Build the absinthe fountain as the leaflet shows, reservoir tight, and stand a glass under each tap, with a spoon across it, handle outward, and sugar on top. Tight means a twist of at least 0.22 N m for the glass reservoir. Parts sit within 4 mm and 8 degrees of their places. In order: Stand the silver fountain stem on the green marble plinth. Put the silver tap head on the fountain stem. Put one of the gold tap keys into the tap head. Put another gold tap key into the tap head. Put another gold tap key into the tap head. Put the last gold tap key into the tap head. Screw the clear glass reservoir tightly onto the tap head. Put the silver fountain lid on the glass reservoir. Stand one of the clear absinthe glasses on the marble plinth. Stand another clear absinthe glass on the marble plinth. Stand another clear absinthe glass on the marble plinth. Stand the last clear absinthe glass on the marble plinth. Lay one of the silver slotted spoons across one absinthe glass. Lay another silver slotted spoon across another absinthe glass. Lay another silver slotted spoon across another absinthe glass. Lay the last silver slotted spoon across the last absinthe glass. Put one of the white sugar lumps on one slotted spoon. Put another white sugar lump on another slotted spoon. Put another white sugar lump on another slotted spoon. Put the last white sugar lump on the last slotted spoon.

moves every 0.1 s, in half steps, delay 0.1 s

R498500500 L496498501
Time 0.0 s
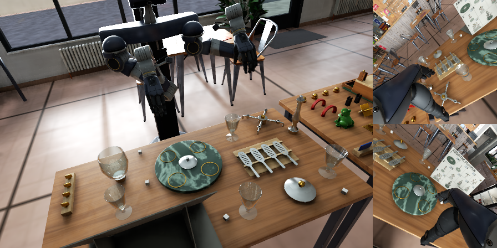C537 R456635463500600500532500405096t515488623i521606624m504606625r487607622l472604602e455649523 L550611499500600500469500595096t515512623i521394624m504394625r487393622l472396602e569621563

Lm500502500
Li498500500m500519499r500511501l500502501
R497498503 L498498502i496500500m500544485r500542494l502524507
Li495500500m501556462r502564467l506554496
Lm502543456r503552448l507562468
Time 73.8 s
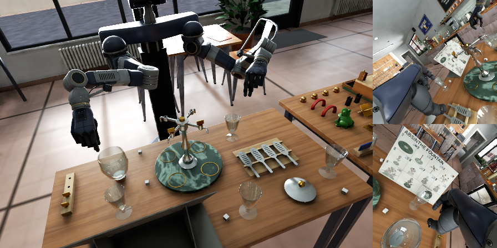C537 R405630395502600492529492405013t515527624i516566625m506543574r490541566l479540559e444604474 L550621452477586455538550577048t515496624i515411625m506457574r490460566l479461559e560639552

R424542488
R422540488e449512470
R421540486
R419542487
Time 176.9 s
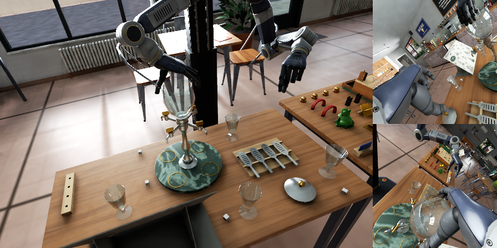C537 R482594424500600500596500529096t515478617i521617617m504616619r487617616l472612597e514518453 L577609435474586457545550574048t515496624i515411625m506457574r490460566l479461559e598611543

Ri500497502m500495503r500495503l500496503
Ri500498502m500495503r500495503l500495503
Rt500501501i500498502m500495503r500496503l500493504
Rt500501501i500496502m500495502r500495503l500495503
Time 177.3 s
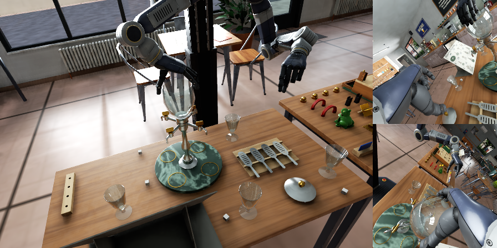C537 R482594424500600500596500529096t515482619i521613620m504610623r487611619l472606601e514518453 L577609435474586457545550574048t515496624i515411625m506457574r490460566l479461559e598611543

Rt500504503i500495503m500495502r500495502l500499501
Rt500505503i500495503m500495501r500494501
Rt500506502m500501500r500495500l500499500
Rt500503501i500495503r500496500l500498501
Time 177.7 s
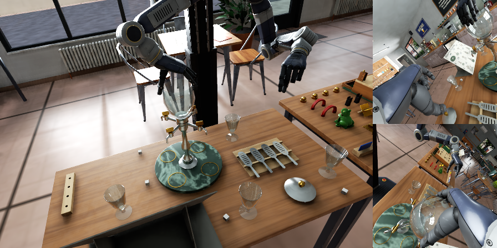C537 R482594424500600500596500529096t515484622i521609623m504606625r488604622l472603603e514518453 L577609435474586457545550574048t515496624i515411625m506457574r490460566l479461559e598611543

Ri500495502r500496500
Rt500504501i500497501m500499500r500501500
Rt500510503i499496501m500497501r500501500
Rt500513504i499496501
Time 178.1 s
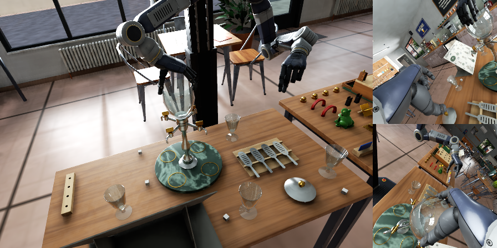C537 R482594425500600500596500529096t515486622i521607624m504607625r488602622l472602604e514518454 L577609435474586457545550574048t515496624i515411625m506457574r490460566l479461559e598611543

hold
hold
hold
R498502502500508500500
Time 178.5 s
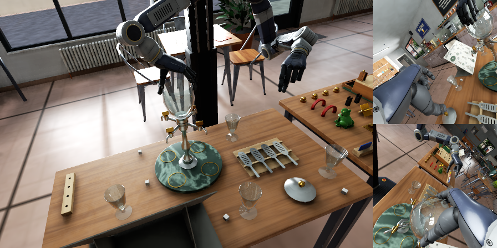C537 R482593425500600500596500529096t515485622i521608623m504606625r488602622l472601604e514517454 L577609435474586457545550574048t515496624i515411625m506457574r490460566l479461559e598611543

R498502502500518500500
R498502502500528500500
R500502500500536500500
R500502500500540498500
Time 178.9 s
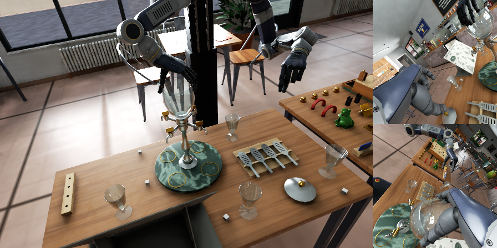C537 R482593425499600500599501517096t514485622i521608623m504606625r488602622l472601604e515517454 L577609435474586457545550574048t515496624i515411625m506457574r490460566l479461559e598611543

R500502500500540498500e504488509
R500502500500538500500
R500502500500540500500
R500502500500540500500
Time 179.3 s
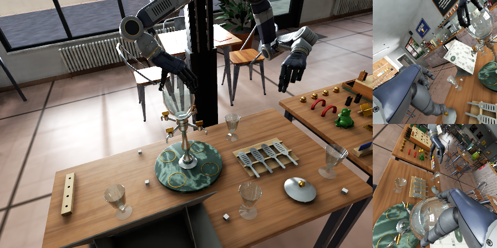C537 R482593424500600501599500485096t514485622i521608623m504606625r488602622l472601604e516515457 L577609435474586457545550574048t515496624i515411625m506457574r490460566l479461559e599611543

R500502500500540500500t502512504
R500502500500540500500e522510516
R500502500498540500500
R500502500498540500500
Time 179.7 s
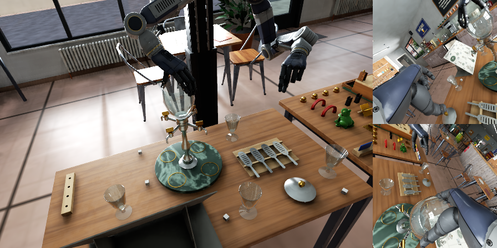C537 R483593424500600501590501456096t515485622i521608623m504606625r488602622l472601604e520514460 L577609435474586457545550574048t515496624i515411625m506457574r490460566l479461559e599611543

R498502500500540498500e527518519
R498502500500540498500e533532520
R500502500500540500500
R500504500500540500500
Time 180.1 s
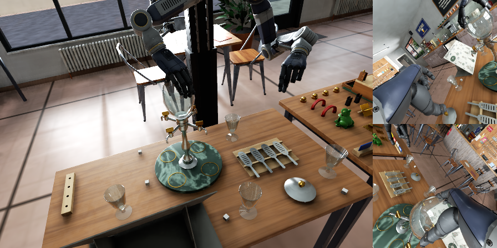C537 R483593424500600501574500432096t516486622i521608623m504606625r488602622l472601604e526518465 L577609435474586457546550574048t515496624i515411625m506457574r490460566l479461559e599611543

R500504500500540500500e533528532
R498502498500540500500
R498502498498538500500
R498504498498540500500e529518541
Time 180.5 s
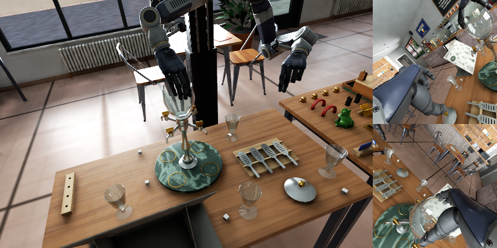C537 R484593424500600501551501414096t516486622i521607623m504606625r488602622l472601604e532521472 L577609435474586457545550574048t515496624i515411625m506457574r490460566l479461559e598611543

R498504498500540500500e534538544
R498502498500540500500
R498502498500540500500
R498504498500540500500t499513503
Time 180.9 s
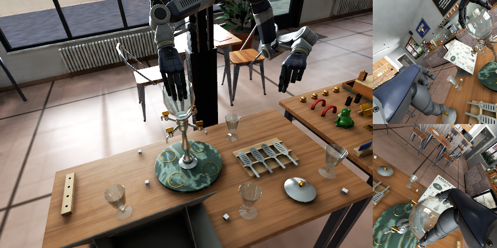C537 R484593423500600501524501403096t516485622i521607624m504606625r488602622l472601604e539526481 L577609435473586457545550574048t515496624i515411625m506457574r490460566l479461559e599611543

R498502498498540500500e522526546
R498502498498540500500e522540546 Le502498500
R498502498500538500500
R498500498500538500500
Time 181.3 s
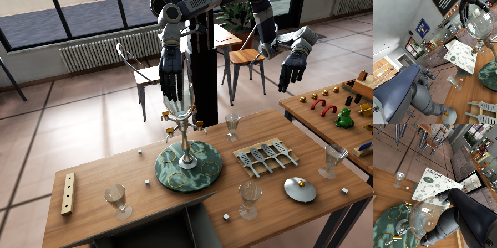C537 R484594422500600500494500400096t514487622i521607624m504605625r488602622l472601604e543531491 L577609435473586457545550574048t515496624i515411625m506457574r490460566l479461559e598610544

R498502498500540500500
R496502499500540500500t501510503m500499500
R496502499500538500500
R496502499500538500500
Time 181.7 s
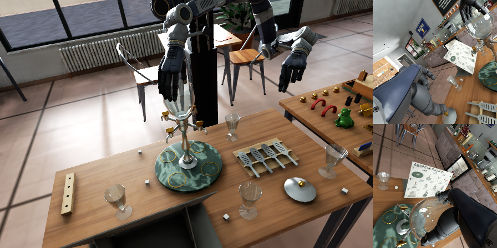C537 R484594422500600500466500406096t514486622i521607624m504605625r488602622l472601604e545532499 L577609435473586457545550574048t515496624i515411625m506457574r490460566l479461559e599611543

R496502499502538500500
R498502498502538500500
R496502499500540500500
R496502499500540500500t502512504
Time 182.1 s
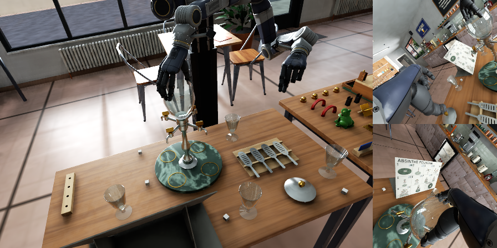C537 R483594421500600500440500420096t514486622i521607624m504605625r488602622l472601604e546535503 L577609435473586457545550574048t515496624i515411625m506457574r490460566l479461559e599611543

R496502499500538500500e502528498
R496502501502538500500 Le502500498
R494502501502540500500
R494502499500540500500e499528486
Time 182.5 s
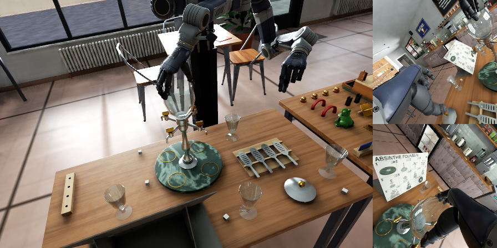C537 R483594421501600500420500440096t514485622i521607624m504605625r488602622l472601604e546541503 L577609435473586457545550574048t515496624i515411625m506457574r490460566l479461559e598611543

R496502499500540500500 Le502498498
R496502501502540500500
R494504501500538500500
R494502501500538500500
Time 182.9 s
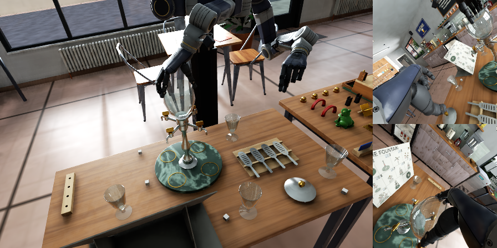C537 R483594421500600500406500467096t514486622i521607624m504605625r488602622l472601604e546545500 L577609435473586457545550573048t515496624i515411625m506457574r490460566l479461559e599611543

R494502501502540500500t504512504i499497501
R494502501502540500500
R494502501500540500500e493502467
R495502503500540500500
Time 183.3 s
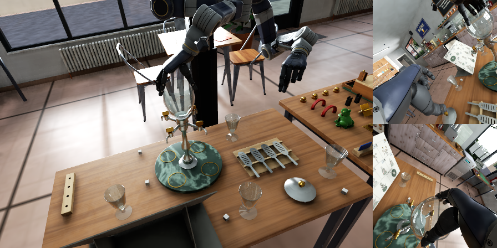C537 R482593421500600499400500494096t513487622i522607624m504606625r488602622l472601604e544549494 L577609435473586457545550574048t515496624i515411625m506457574r490460566l479461559e599611543

R495502505502540500500t506511503m499498500
R493504504502542500500
R493504506502542500500e488492462
R495502505500542500500e488480462
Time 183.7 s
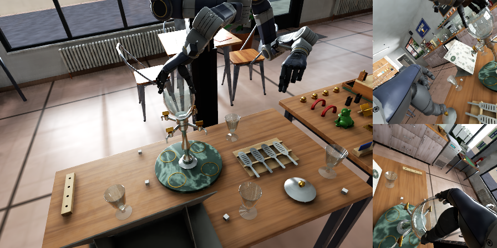C537 R481594420499600499403500523096t515490624i523606624m504605625r488603622l472601604e542549487 L577609435474586457545550574048t515496624i515411625m506457574r490460566l479461559e599612543

R495502507500542498500t503507502m500497501r500498500 Le502496500
R496502509502542498500
R496504509502544498500
R498504509502544498500t501510502i496495501m500493500r499495501l500496502
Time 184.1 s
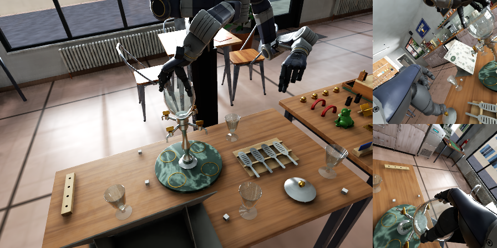C537 R480594420499600499413499549096t517491624i523604625m504604626r488604621l472601604e540546480 L577609435474586457546550574048t515496624i515411625m506457574r490460566l479461559e599611543

R502502508502544498500m500494500
R502502508500542498500t500510502m500495500e480482463
R502502508500542498500r500495501e480460465 Le503498497
R504502509500542498500i498500500e478448466
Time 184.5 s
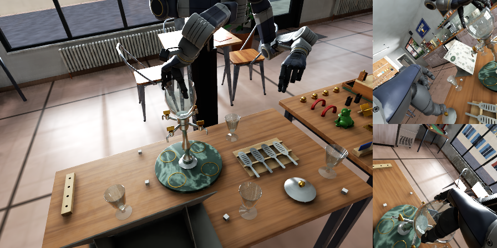C537 R480594421499600499431499572094t515492624i522600626m506602625r488603621l472598606e536544472 L577609435474586457546550574048t515496624i515411625m506457574r490460566l479461559e598611544

R504502509502544498500t505511503l500507496e476458466
R504504509501544496500t508511503i498502499e472460465 Le502498498
R506504507499544496500t502508502i501498500m496495500e469456468
R505502505500544498500t499507502i501497501m498494501l500503498e469462470
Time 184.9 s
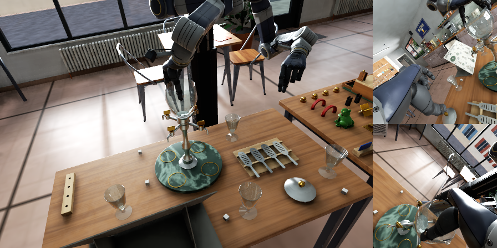C537 R479594422499600500455500589092t519494625i520600626m505602625r488603621l472604602e531534466 L577609435474587457545550574048t515496624i515411625m506457574r490460566l479461559e598610544

R507500505500542498500
R508500507499542496500e475482477
R508500509499542496500e475480477
R509500506500544498500i499501499m499497500l500501500
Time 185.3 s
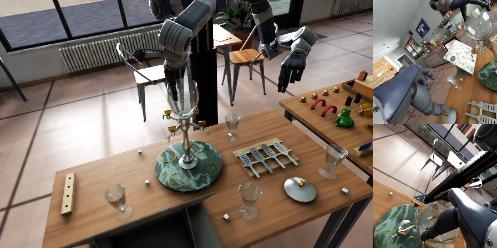C537 R478594422499600500483499599088t517496625i521597627m505600626r491604621l472606601e526529460 L577609435474587457546550574048t515496624i515411625m506457574r490460566l479461559e598611543

R511500504498542498500t499504501i499500500r496494502
R509500502498534498500r498493502
R507500503499524496500t498504500i500502499m498496500r499493502l500498501e486492491
R506500501499514496500i500501500r500495501
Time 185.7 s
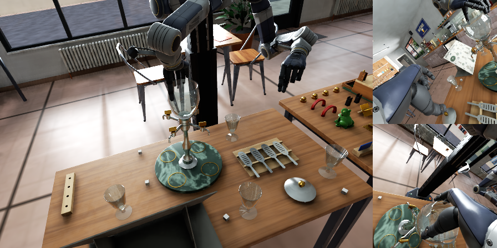C537 R479594423498600500509500600087t517497626i520596627m506601625r488603622l472607601e522528457 L577609435474586457545550574048t515496624i515411625m506457574r490460566l479461559e598611544

Rm497497501
Rt499504501i500501500m497497501l500501499
Rl500502499
R506500501i500499500r499496501
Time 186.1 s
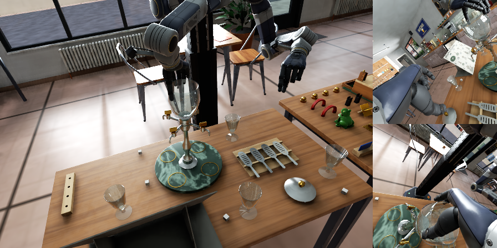C537 R479594423499600501512499599085t516498626i521597627m506600626r489602622l472606601e521527456 L577609435474586457546550574048t515496624i515411625m506457574r490460566l479461559e599611543

hold
Rl500498501
Rt501504500
Rt501503500i500503499m498498500r500497501
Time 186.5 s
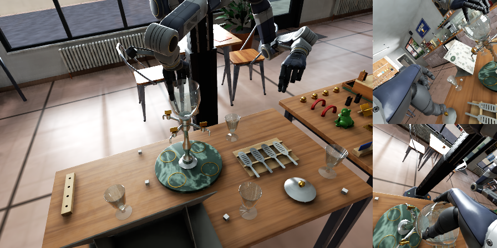C537 R479594423499600501512499599083t515498626i520592628m506600626r488602622l472606601e521527456 L577609435474586457546550574048t515496624i515411625m506457574r490460566l479461559e599611543

Rt500501500i500501500m500499500r500499500l500501499
Rt499498500i500502500m500501500r500501500l500503498
Rt499497500i500504499m500503500r500503500l500504497
Rt500496499i500506498m500504500r500504500l500505497
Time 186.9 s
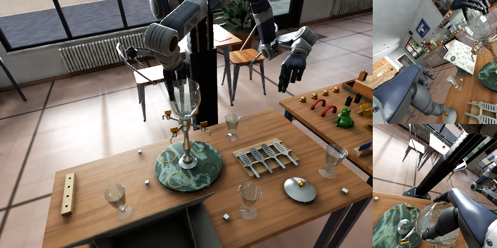C537 R480594423499600501512499599084t515497625i520592628m506600626r488602622l472606601e521527456 L577609435474586457545550574048t515496624i515411625m506457574r490460566l479461559e599611543

Rt500495498i500509497m500507499r500506498l500505496
Rt500492496i500512496m499506498l500501499
Rt499492496i501519492r499503499l500497502
Rt500494498i501519491m498502499l499499501
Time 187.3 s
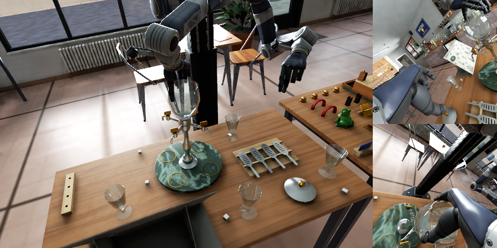C537 R480594423500600500513500599096t516489623i521599626m506608624r488609620l473609599e521527456 L577609435474586457545550574048t515496624i515411625m506457574r490460566l479461559e599611543

Rt501497500i501512494
Ri500501500
Rt499500500i500495503l499500500
Rt499500500l500499501
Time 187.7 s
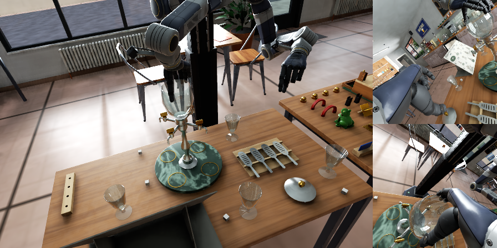C537 R480594423500600500513500599096t516485622i521614620m504609624r487610620l472609599e521527456 L577609435474586457545550574048t515496624i515411625m506457574r490460566l479461559e599611543

Rl500498501
hold
Rl500500499
Rl499504498
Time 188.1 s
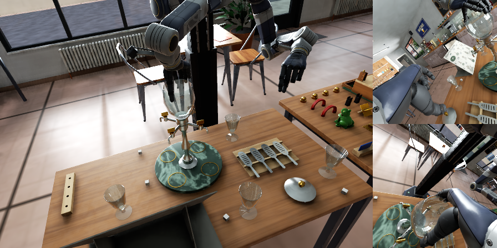C537 R480594423500600500513500599096t515484622i521609622m504609624r487610620l473605602e521527456 L577609435474586457545550574048t515496624i515411625m506457574r490460566l479461559e598611543

Rl499504498
Rl499503498
Rl500499500
Rl500501500
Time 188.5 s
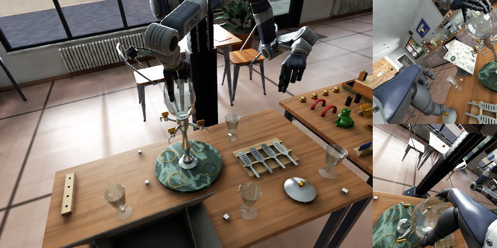C537 R480594423500600500513500599096t515485622i521609622m504609624r487610620l472608600e521527456 L577609435474586457545550574048t515496624i515411625m506457574r490460566l479461559e598611543

hold
hold
Rl500499500
Rt500495497i500506497m500506497r500506496l500504497
Rt500490494i500512492m500511493r500513491l500509492
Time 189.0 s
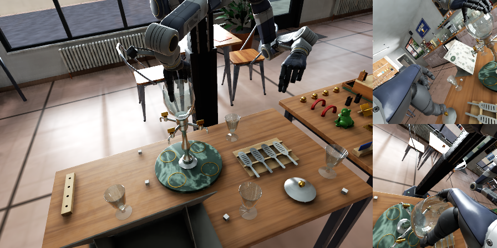C537 R480594423500600500513500599096t515484622i521609622m504609624r487610620l472608600e521527456 L577609435474586457545550574048t515496624i515411625m506457574r490460566l479461559e598611543

Rt499488492m500511492l500510492
Rt501492495l500507494
Rt498496497i500503498
Rt500499499
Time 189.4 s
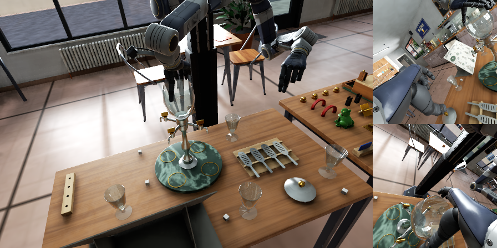C537 R480594423500600500513500599096t515473615i521620615m504620616r487622612l472618592e521527456 L577609435474586457545550574048t515496624i515411625m506457574r490460566l479461559e598611543

Rm500501500
hold
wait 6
R498498502500486500500
R498498500500468500500
